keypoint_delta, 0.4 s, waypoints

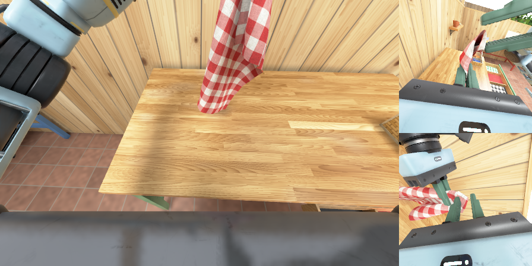R 90 -83 394, 1 46 89, 9 -88 46, 23. L 101 -6 414, 99 14 3, 3 1 -100, 4. Base. Head 0 55. Camera 1246, 0 82 57, 100 0 0

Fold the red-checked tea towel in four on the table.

R548496481498509494498502501 L492506503501499495501499504 B500500500
